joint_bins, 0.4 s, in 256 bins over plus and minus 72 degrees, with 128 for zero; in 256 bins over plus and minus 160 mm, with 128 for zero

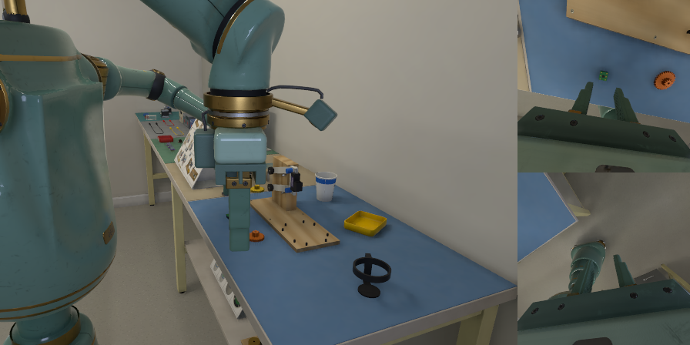R joints -23 137 23 119 143 -73 62, 388 -292 300, 0 0 -100, 0 -100 0, 36. L joints 78 74 -98 108 102 -83 79, 386 394 84, 0 -1 -100, 32 -95 1, 39. Torso joints 412. Base. Camera 373 -666 486, 9 95 -30, 100 -9 2

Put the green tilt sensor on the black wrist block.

128 128 128 128 128 128 128 83 125 126 127 125 125 131 129 90 128 128 128 128
